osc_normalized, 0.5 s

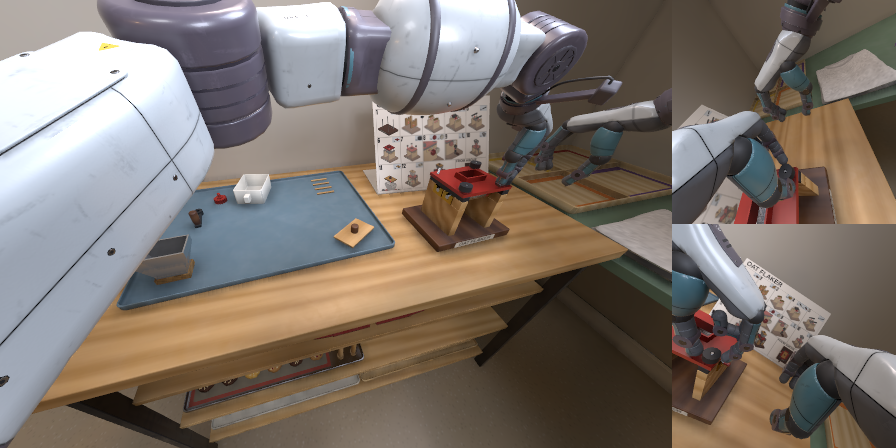R 704 -590 166, 11 5 -99, 99 11 11, 45, tips 22 25 153, 29 90 155, 6 91 154. L 690 -450 168, 0 0 -100, -56 83 0, 13, tips 21 -35 153, 24 -82 155, 9 -55 88. Camera 264 -9 400, 78 -8 -62, -11 -99 0

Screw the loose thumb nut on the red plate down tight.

[0.000, 0.000, 0.000, 0.000, 0.000, 0.000, 0.24, 0.000, 0.000, 0.000, 0.000, 0.000, 0.000, 0.000, 0.000, 0.000, 0.000, 0.000, 0.000, 0.000, 0.000, 0.000, 1.00, -0.033, -0.055, -0.012, 0.028, 0.058, -0.009, 0.000, 0.000, 0.000]
